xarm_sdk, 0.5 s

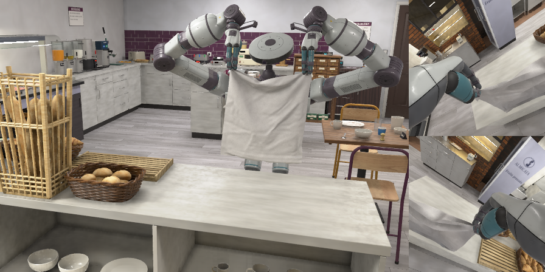R 566 -124 1424, -1 0 -100, 100 0 -1, 0, tips 22 55 150, 30 68 153, 6 69 153. L 567 200 1418, 0 0 -100, -100 0 0, 0, tips 22 -54 151, 30 -70 154, 6 -67 152. Camera 2396 190 1599, -94 -23 -27, -24 97 1
right.set_servo_cartesian([566.0, -124.5, 1423.7, -179.6, -0.2, 89.9])
right.set_gripper_position(0)
right.move_thumb(21.5, 55.0, 150.2)
right.move_index(29.8, 67.8, 152.8)
right.move_middle(6.3, 69.2, 152.9)
left.set_servo_cartesian([567.3, 199.9, 1417.9, -180.0, 0.2, -90.2])
left.set_gripper_position(0)
left.move_thumb(21.6, -53.9, 150.8)
left.move_index(29.9, -69.5, 153.9)
left.move_middle(5.7, -67.3, 152.3)

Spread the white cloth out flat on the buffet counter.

right.set_servo_cartesian([597.0, -125.9, 1367.4, -179.6, -0.1, 89.9])
right.move_thumb(23.5, 63.9, 146.9)
right.move_index(29.4, 60.6, 150.0)
right.move_middle(6.1, 66.5, 151.6)
left.set_servo_cartesian([599.3, 200.8, 1365.3, -180.0, 0.2, -90.2])
left.move_thumb(22.9, -64.6, 146.7)
left.move_index(29.3, -59.3, 149.9)
left.move_middle(5.8, -65.7, 151.5)
